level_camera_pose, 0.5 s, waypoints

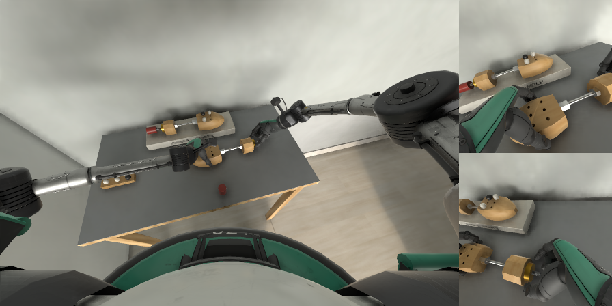R 109 564 434, -56 64 -52, -27 45 85, 35, tips 15 12 124, 15 81 125, 6 44 74, -10 40 66, -21 39 60. L -93 565 366, 35 93 12, 31 1 -95, 77, tips 15 1 126, 24 -90 126, 6 -91 125, -11 -43 56, -22 -42 51. Base. Head 0 54. Camera 1392, 0 83 55, 100 0 0
R527641359444564448473545585035t500500500i500500500m500500500r500500500l500500500 L477641341535593512531501405077t500500500i500500500m500500500r500500500l500500500 B500500500 E500500

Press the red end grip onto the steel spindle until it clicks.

R529626353444572459455515588035l500499500 L477642341535593511530500405062t499457497i497522499m499518497l501501501
